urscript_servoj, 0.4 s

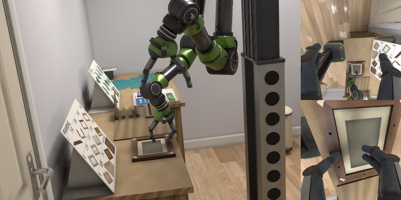R joints -41 10 61 18 -93 39, 371 55 843, 21 0 -98, 98 0 21, 50, tips 0 -34 146, 12 33 147, -12 33 147. L joints 54 6 129 37 -108 138, 358 497 1207, 2 2 -100, 99 -14 2, 126, tips 0 75 145, 12 -74 147, -12 -74 147. Torso joints 842. Base. Camera 447 1669 1502, -3 -96 -28, -99 6 -11
servoj([-0.7236, 0.1779, 1.0668, 0.3163, -1.6184, 0.6811]) # right
rq_move(154) # right
set_thumb([0.000, -0.034, 0.146]) # right
set_index([0.012, 0.033, 0.147]) # right
set_middle([-0.012, 0.033, 0.147]) # right
servoj([0.9471, 0.1026, 2.2518, 0.6468, -1.8808, 2.4008]) # left
rq_move(0) # left
set_thumb([0.000, 0.075, 0.145]) # left
set_index([0.012, -0.074, 0.147]) # left
set_middle([-0.012, -0.074, 0.147]) # left
set_torso([0.842])
set_base([0.000, 0.000, 0.0000])

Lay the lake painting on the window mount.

servoj([-0.6940, 0.1390, 1.1517, 0.2968, -1.6571, 0.6670]) # right
rq_move(178) # right
set_thumb([0.000, -0.026, 0.146]) # right
set_index([0.012, 0.024, 0.147]) # right
set_middle([-0.012, 0.024, 0.147]) # right
servoj([0.9469, 0.1020, 2.2530, 0.6468, -1.8808, 2.4010]) # left
set_base([0.000, 0.000, 0.0002])
